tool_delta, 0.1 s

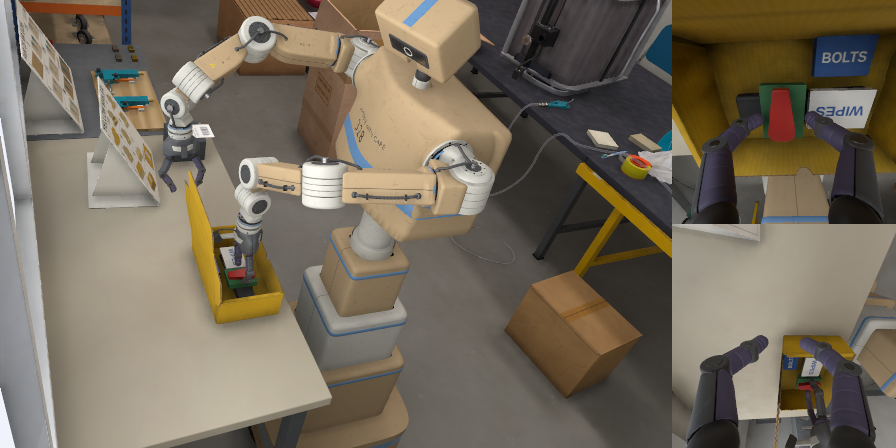R -201 988 1272, 12 99 -11, 92 -7 40, 37, tips 0 -27 146, 0 26 147. L -13 1080 1084, 0 100 0, -39 0 92, 48, tips 0 33 146, 0 -32 147. Base. Camera 1942, 13 62 77, 98 -21 0

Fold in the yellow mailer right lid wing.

R499501500499500500501t500500500i500500500 L492497485501501500509t500507500i500492500
